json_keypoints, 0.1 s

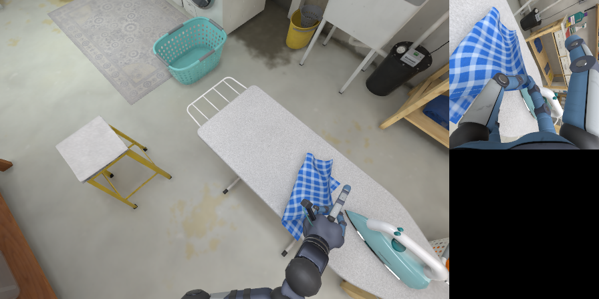R 506 -149 1027, 86 -1 -51, 15 -95 27, 0, tips 0 -4 144, 89 0 145, 5 4 147, -90 0 145. Base. Camera 239 41 1653, 25 26 -93, 72 -69 0
{"arm": {"points": [403.5, -147.8, 1089.2, 504.9, -139.6, 1024.7, 507.9, -158.6, 1030.1], "thumb": [0.0, -3.8, 144.0], "index": [89.4, 0.0, 144.8], "middle": [4.5, 4.4, 146.9], "ring": [-89.5, 0.0, 144.7]}, "base": [0.0, 0.0, 0.000]}

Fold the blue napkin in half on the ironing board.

{"arm": {"points": [367.1, -153.3, 1074.6, 468.9, -144.3, 1010.9, 470.5, -164.0, 1013.9], "thumb": [0.0, 21.7, 123.1], "index": [89.5, 0.0, 144.7], "middle": [0.1, -37.8, 105.9], "ring": [-90.4, 0.0, 144.6]}}
